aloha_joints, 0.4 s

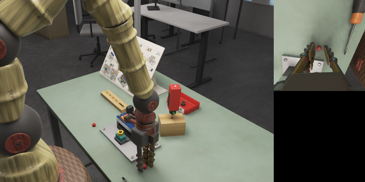R joints 15 1 48 112 1 20 70, 395 -95 22, -1 1 -100, -100 -8 1, 30. Torso joints 255. Camera -100 -562 735, 60 61 -51, 71 -70 0
[0.260, 0.018, 0.831, 1.956, 0.014, 0.342, 1.217, 0.22, 0.255]

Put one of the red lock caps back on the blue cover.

[0.255, 0.021, 0.828, 1.953, -0.007, 0.349, 1.241, 0.05, 0.255]
